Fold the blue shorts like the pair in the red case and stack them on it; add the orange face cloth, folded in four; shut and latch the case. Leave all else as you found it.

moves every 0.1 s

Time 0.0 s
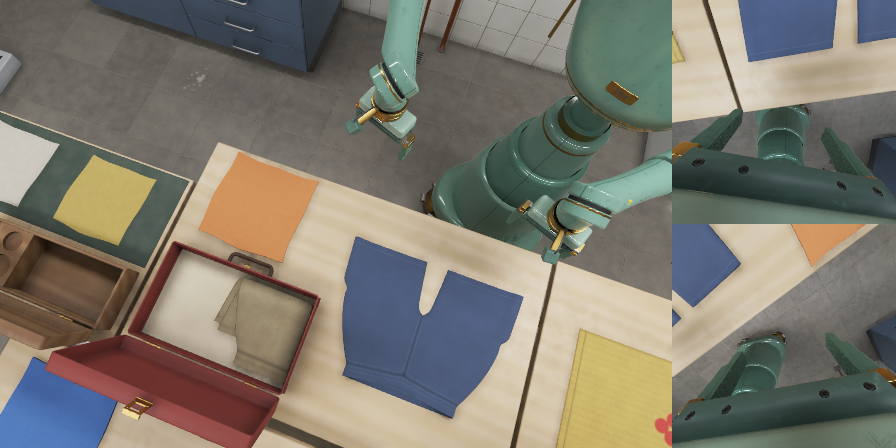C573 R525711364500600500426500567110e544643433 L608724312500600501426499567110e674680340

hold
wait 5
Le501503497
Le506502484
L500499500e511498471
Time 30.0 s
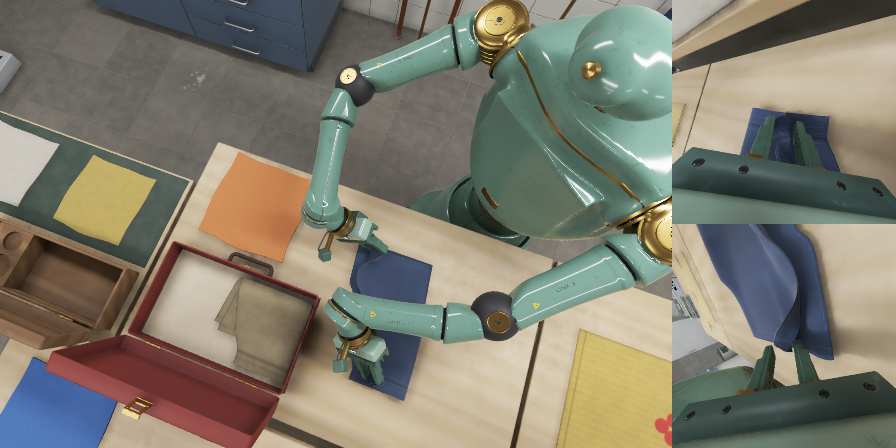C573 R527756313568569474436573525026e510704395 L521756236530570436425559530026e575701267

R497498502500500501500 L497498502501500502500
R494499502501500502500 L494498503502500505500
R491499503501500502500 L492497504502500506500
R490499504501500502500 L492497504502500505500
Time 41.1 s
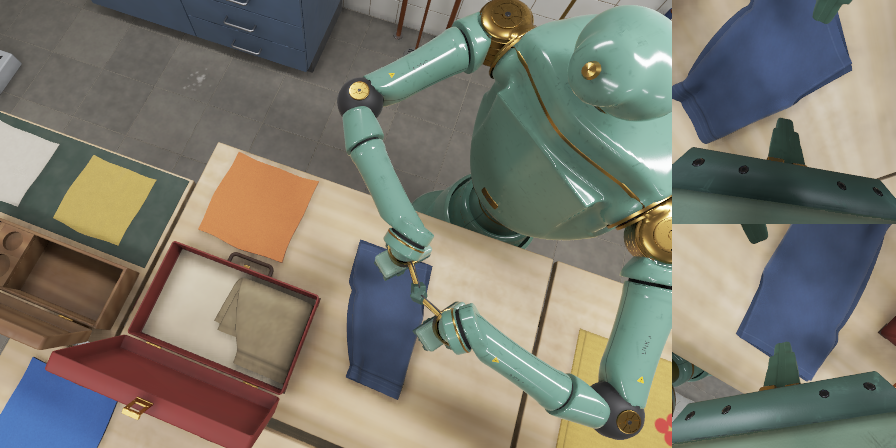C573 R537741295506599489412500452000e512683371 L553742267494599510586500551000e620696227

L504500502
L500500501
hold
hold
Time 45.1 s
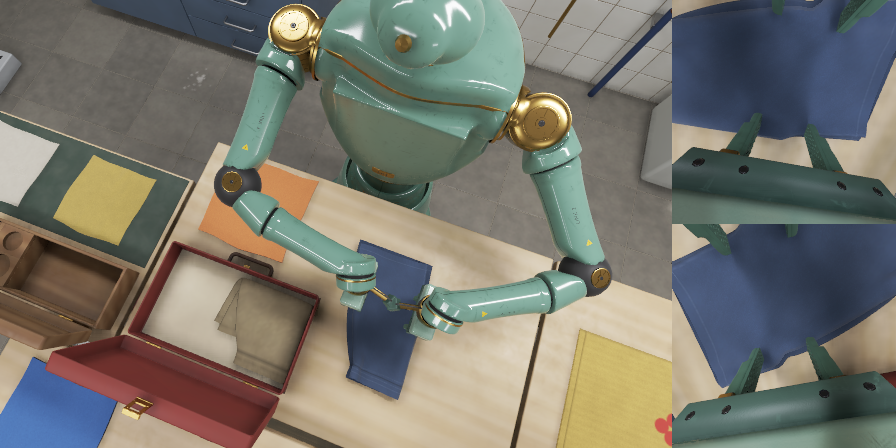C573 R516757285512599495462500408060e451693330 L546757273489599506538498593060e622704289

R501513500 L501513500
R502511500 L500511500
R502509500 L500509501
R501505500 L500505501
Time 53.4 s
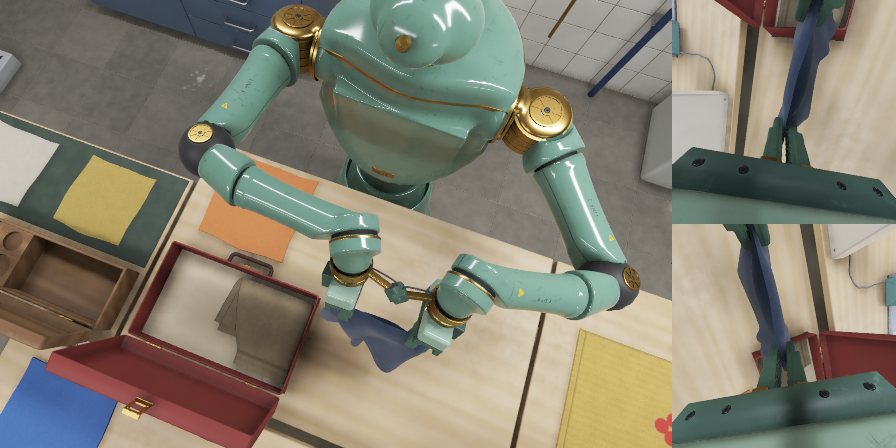C573 R504700268496590456466457416009e446658331 L534701256473591467535541585007e616678280

R499500501
hold
hold
hold
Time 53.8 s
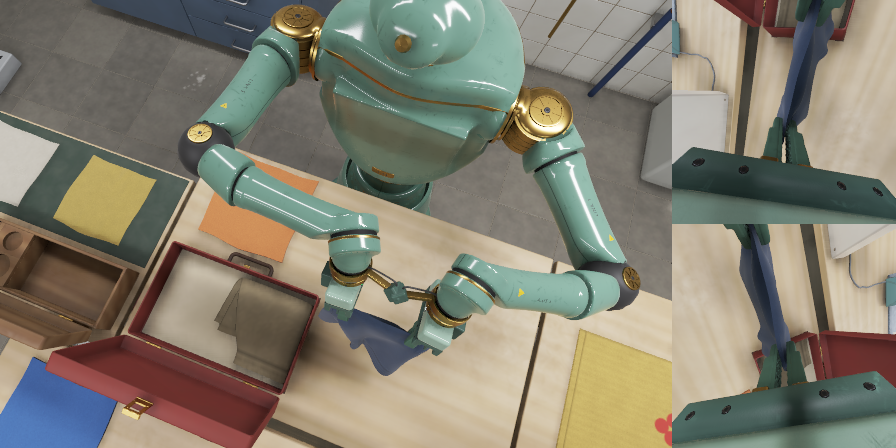C573 R504700268496590456466457416009e446658332 L534701257473591467535541585007e616679280

hold
R500499501
hold
hold
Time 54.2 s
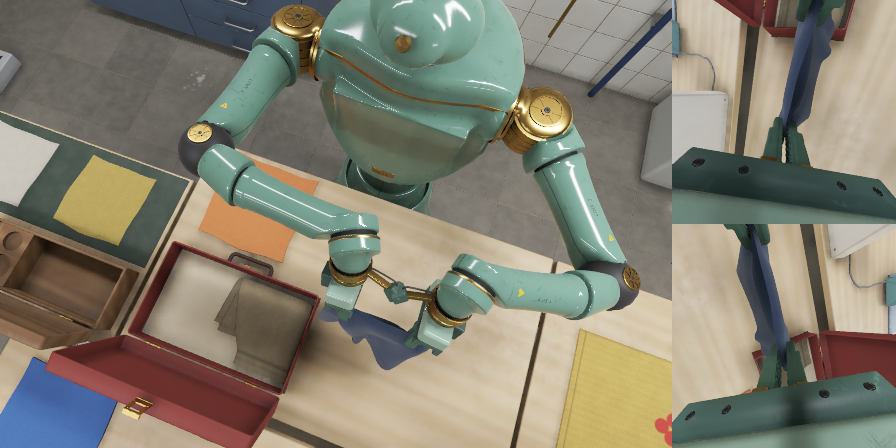C573 R504700268496590456466457416009e446658332 L534701257473591467535541585007e616679280

hold
hold
hold
hold
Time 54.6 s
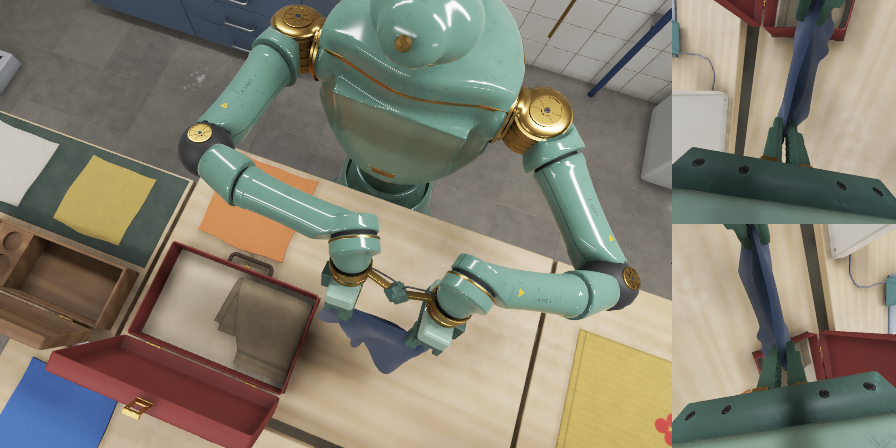C573 R504700268496590456466457416009e446658332 L534701257473591467535541585007e616679280

hold
hold
hold
hold
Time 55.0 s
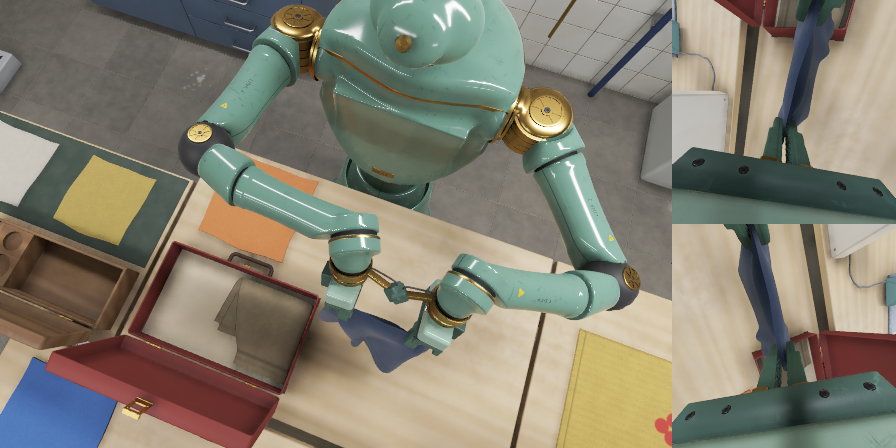C573 R504700268496590456466457416009e446658332 L534701257473591467535541585007e616679280

hold
hold
hold
hold
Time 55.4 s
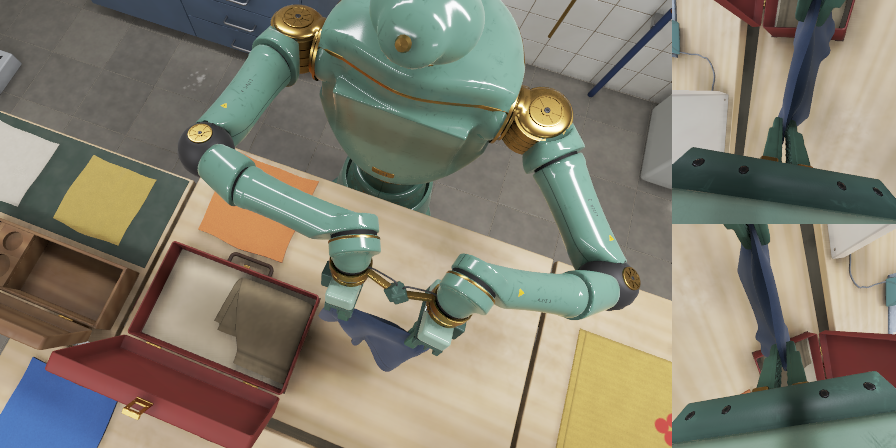C573 R504700268496590456466457416009e446658332 L534701257473591467535541585007e616679280

hold
R494498501 L494498500499500500500
R488496500498500500500 L488497500498500500500
R484495500 L483495499498500500500
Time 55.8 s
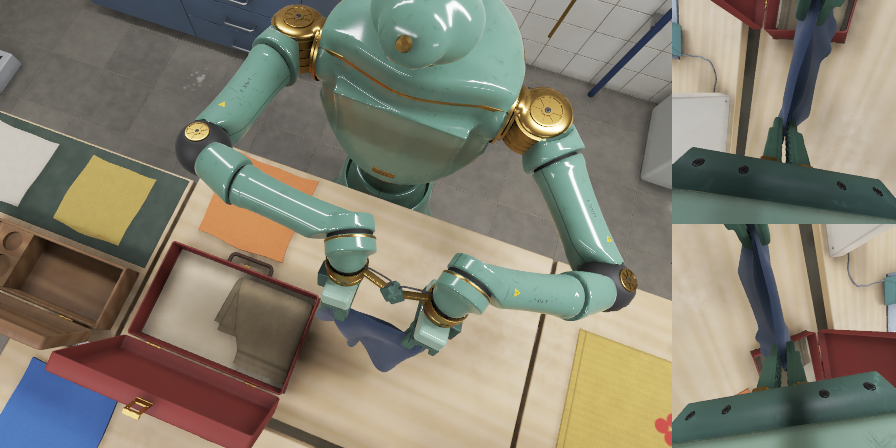C573 R502700268496589455466457417009e444658333 L531700256473590466535542584007e613678279

R482494500498500501500 L481495499497500501500
R481494499497500502500 L480496499
R479494498 L480496499497500501500
R478495498498501501500 L478495499497500501500e480502497
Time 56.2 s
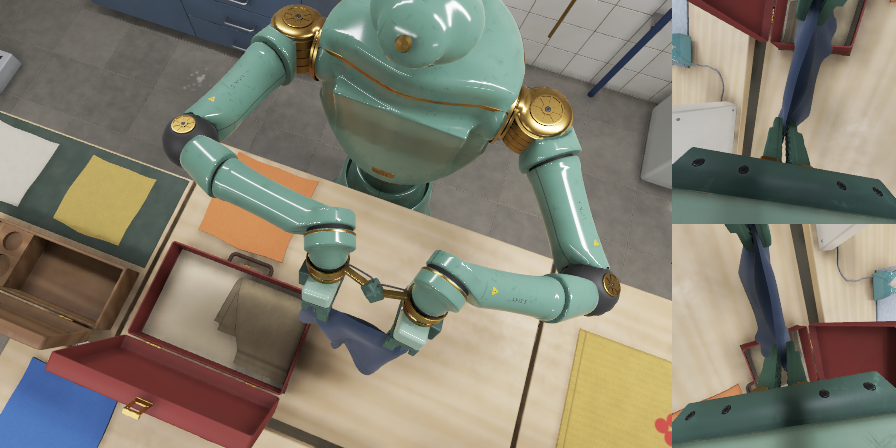C573 R493697267495588452467453418009e438658336 L523699256473589463534545583007e605677277

R477496497497501501500 L477495498497500502500
R475496498497500501500 L477495498497500502500
R475497499497500501500 L476496498496500501500
R475497499496500502500 L474496499496500501500
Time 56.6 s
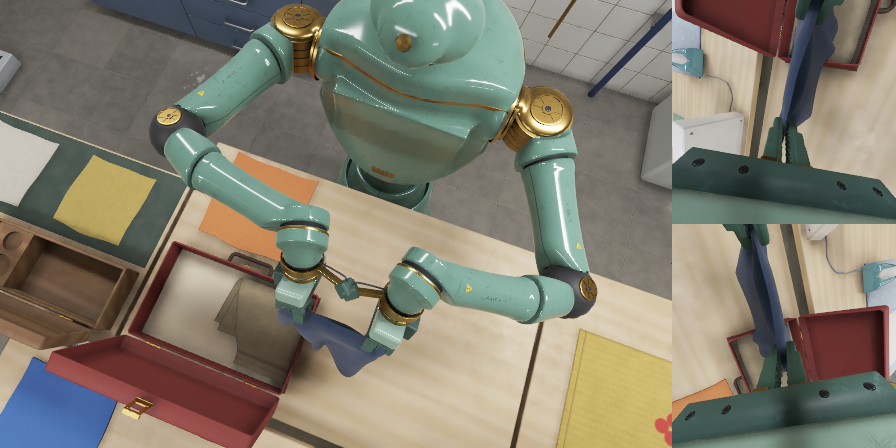C573 R482696266493586449467450420009e431660341 L512697254471587460533549581007e595677276

R474498499496500502500 L474497500496500502500
R474499500497500501500 L474498500497500502500
R474499500498500501500 L473500500497500501500
R474498499498500501500 L472500499497500501500
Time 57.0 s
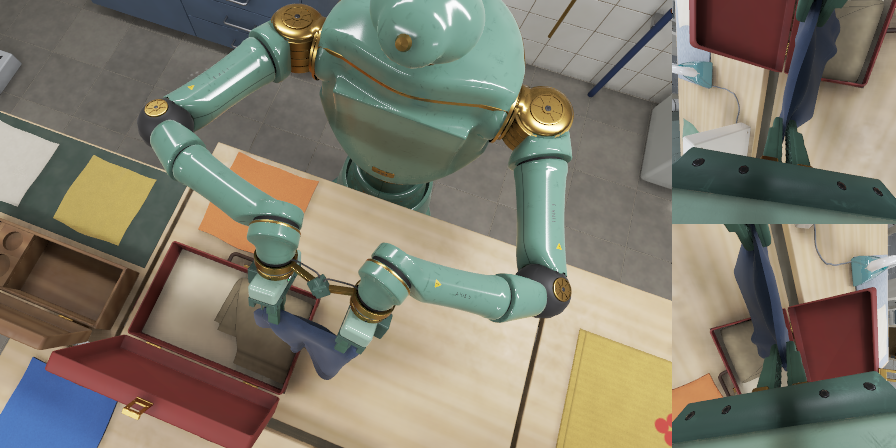C573 R471696266492583445468445422009e425663346 L500697254470584456533553579007e585677276

R474499500497500501500 L473499499497500502500
R473499500497500501500 L473499500497500502500
R473499501497500501500 L473499502497501501500
R473500501 L473499502497501501500
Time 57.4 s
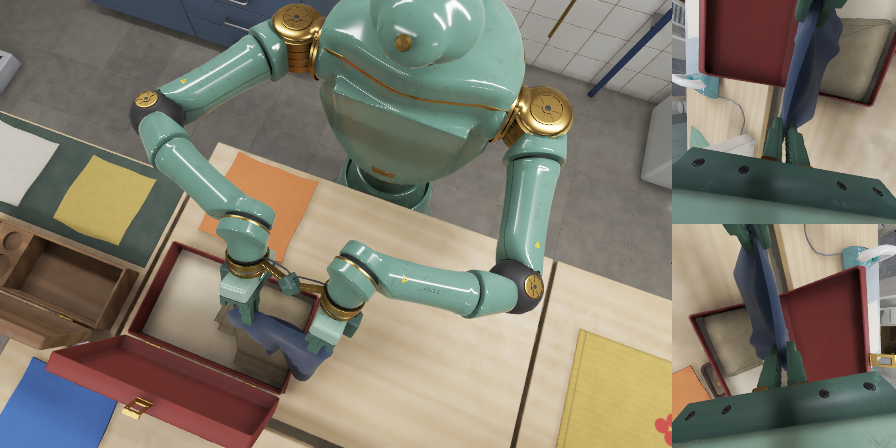C573 R459696266491581442469442425009e419666352 L488697254468582453532556577007e574677278

R475501501498501501500 L474499500497500501500
R477500501497501501500 L476499500497500502500
R477499502497500501500 L477498501
R478500502498500501500 L479500502498500501500
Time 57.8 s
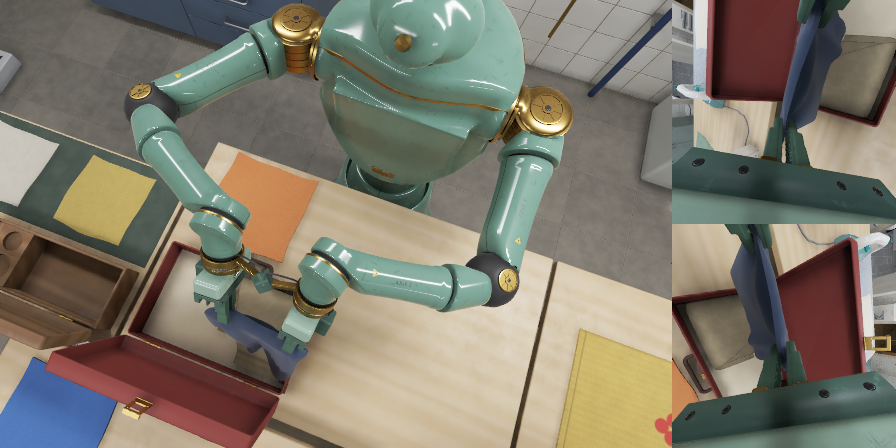C573 R448696266489579439469439427009e414668358 L477697254467580451531559575007e564677281

R480502501498500501500 L480502501497500501500
R482505501498500501500 L482505501497500501500
R483507501498500501500 L484507501497500501500
R485507501498500501500 L485508501
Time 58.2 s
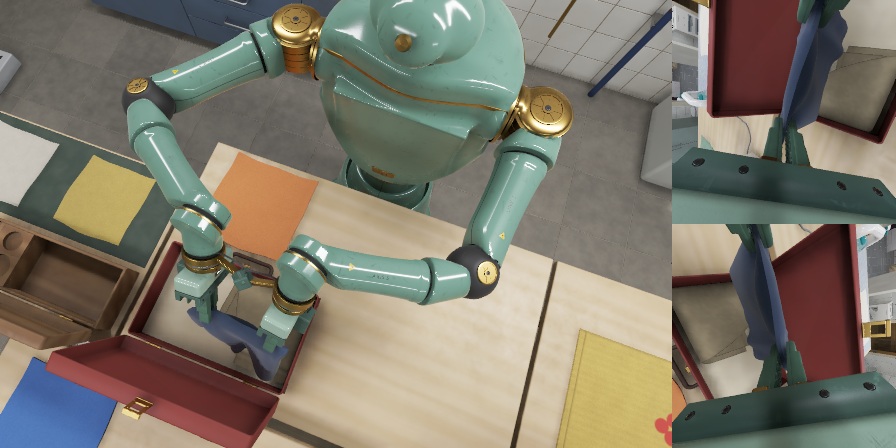C573 R440698266488577437470437428009e412671363 L469699254467578448530562573007e557677284

R488507502498500501500 L488507502498500502500
R493504502 L493504502
R498500501
hold
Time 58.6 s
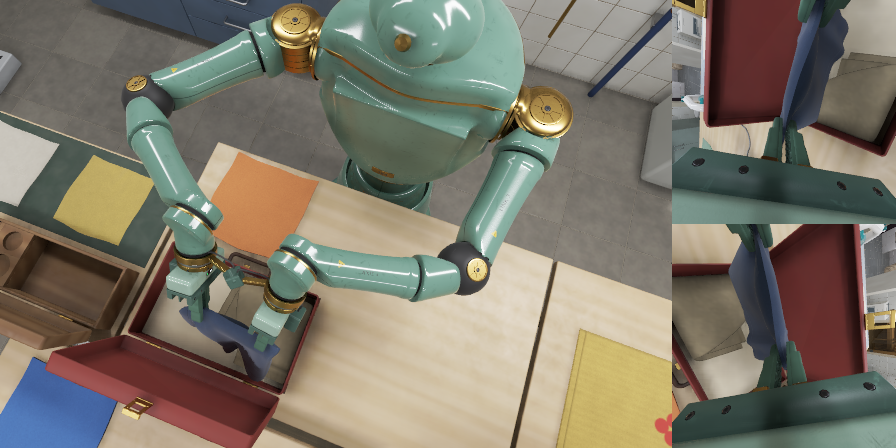C573 R436700267488576436471436429009e410673365 L465701254465577446529563572007e555678286

hold
hold
hold
hold
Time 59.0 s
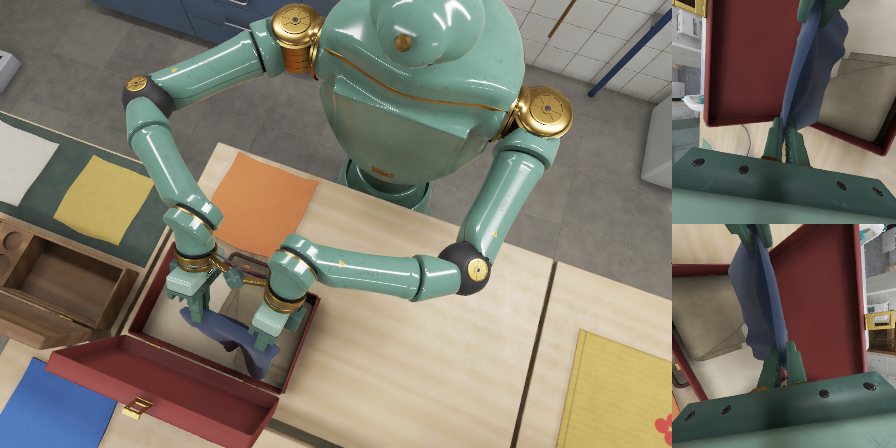C573 R436700267488576436471436429009e411673365 L465701254465577446529563572007e555679286

hold
R501499500
hold
hold
hold
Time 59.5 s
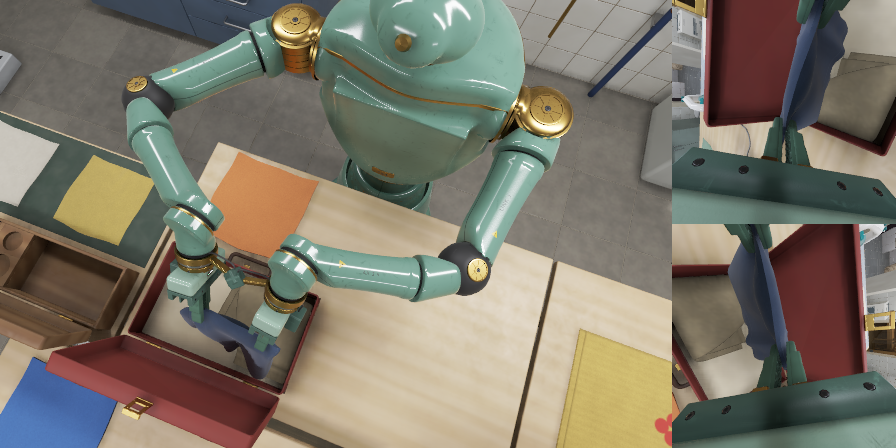C573 R436700267488576436471436429009e411673365 L465701254465577446529563572007e555679286

hold
hold
hold
hold
hold
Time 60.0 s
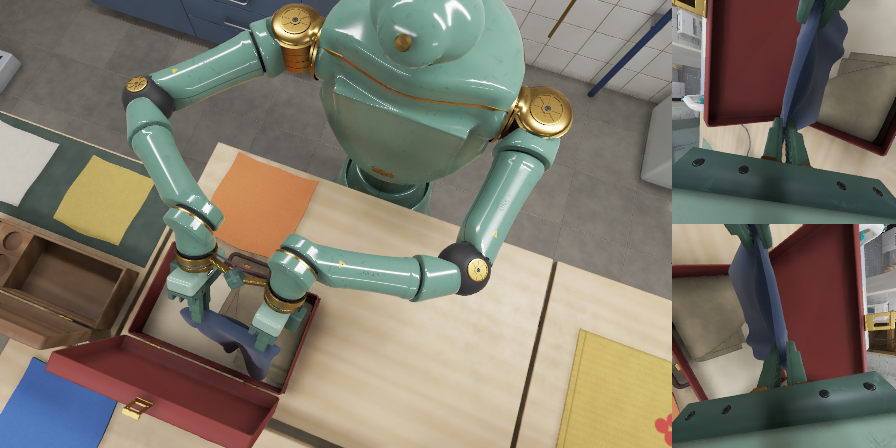C573 R436700267488576436471436429009e411673365 L465701254465577446529563572007e555679286

hold
hold
hold
R501498498 L500498497
R500497494 L500497494
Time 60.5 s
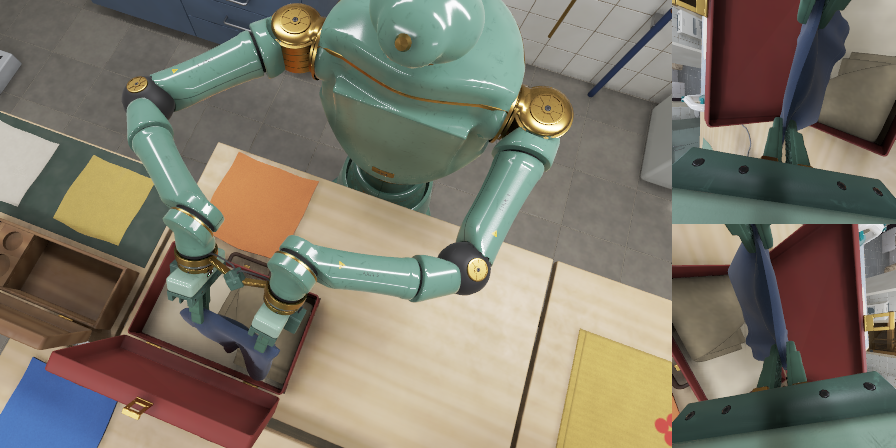C573 R436700266488576436471436429009e411673365 L465701253465577446530563572007e555678286

R499496491501500500500 L500497492501500499500
R499496491 L500497491
R499496491 L499497491501500500500
R498497492500500499500 L498498491
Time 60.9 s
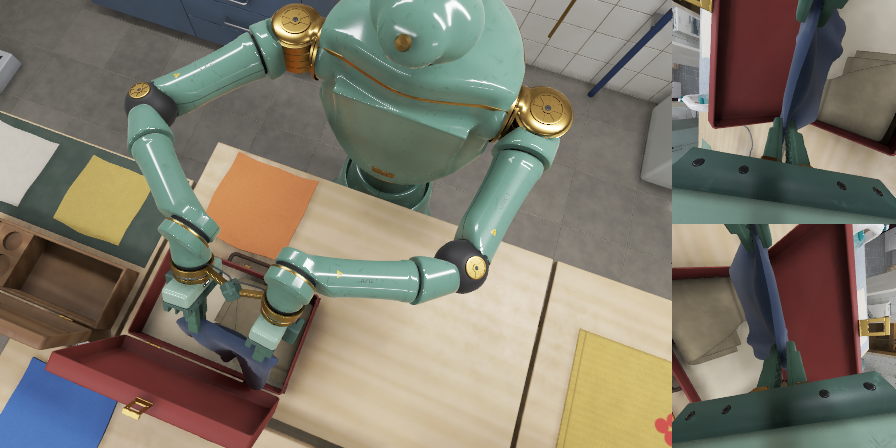C573 R436699261488577437471437428009e413672361 L465700249466578448530561573007e553677286

R498498491501500499500 L498499491501500500500
R497498490 L498500491
R497499490 L498500491
R497501491501500500500 L497500491501500500500
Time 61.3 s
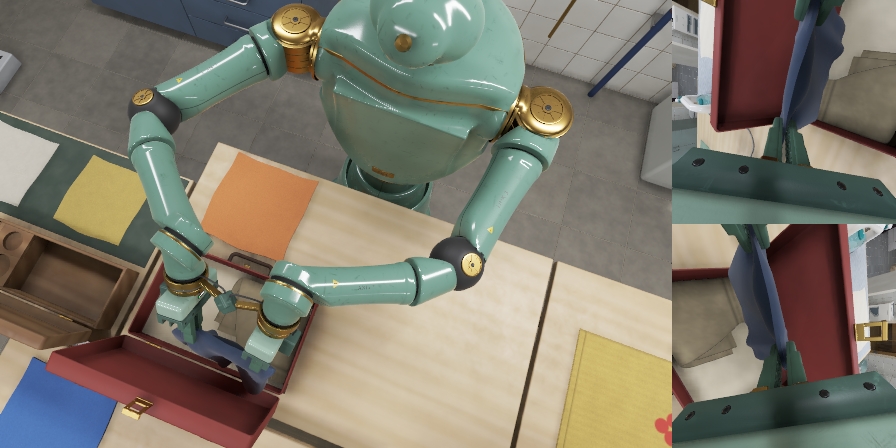C573 R434699257489578438470438427009e415672358 L463700245466579449530560574007e551676288

R497505491 L496504491
R497509492501500499500 L496508492501500500500
R498511496 L499510496
R500511500 L501510499500500499500
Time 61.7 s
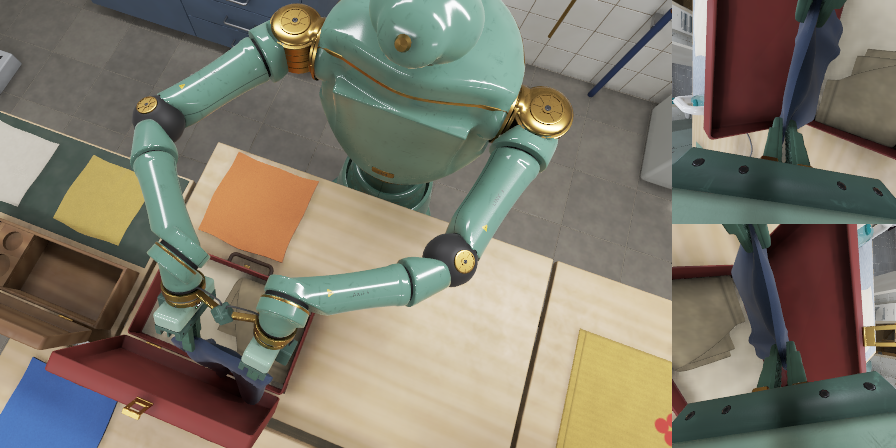C573 R433703254490579440470440426009e417674355 L462704242467580451531559575007e549676289

R501511503500500500500 L502510501
R501511504501500500500 L502511502501500500500
R501511504 L502512503
R501511504 L502511503
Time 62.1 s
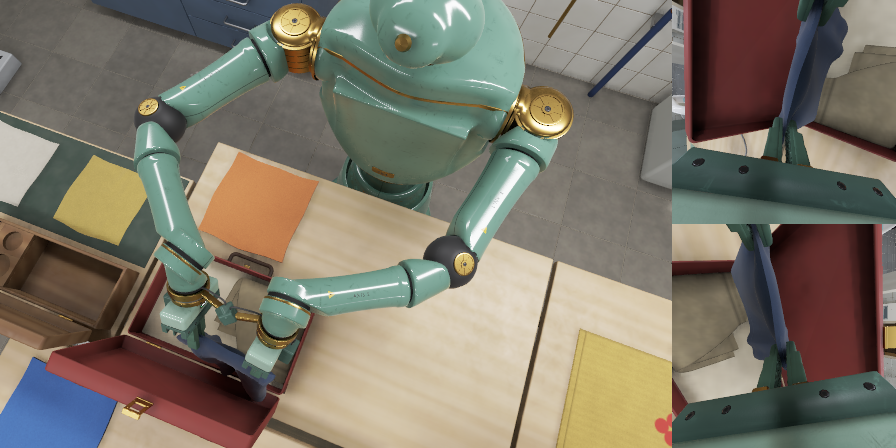C573 R433709255490580441470441425009e416676356 L463710243467581452531558576007e550679289

R501509504501500499500 L502510504501500499500
R501508505 L502509506
R502508505 L503508506
R502507506 L503507506
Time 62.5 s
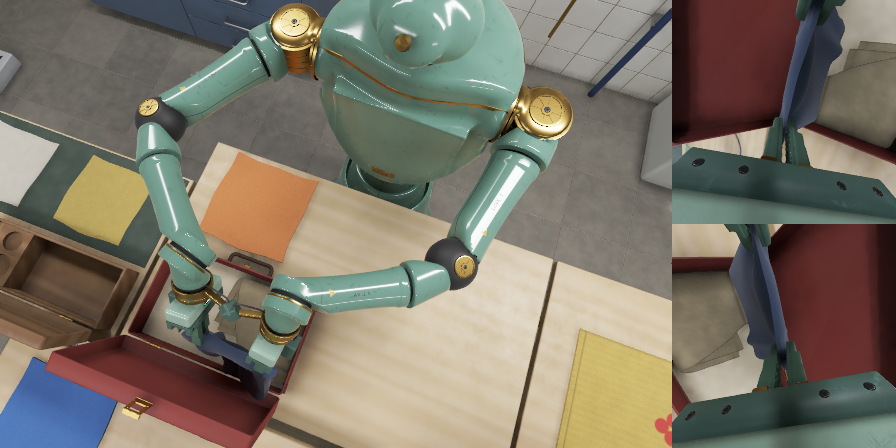C573 R434713257491581441469442425009e416678357 L464714245468582452532557576007e551682289

R502505505501500500500 L503506505501500500500
R502504504 L502505505
hold
R501500501 L501500501
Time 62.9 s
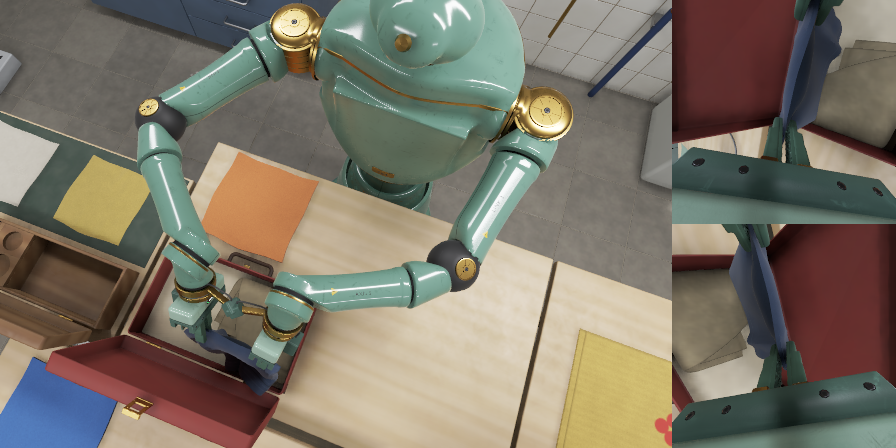C573 R434714258491581442469443424009e415679358 L464716246468582453532556577007e552684288

hold
hold
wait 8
R500503501 L500503501
R500506502 L500506501
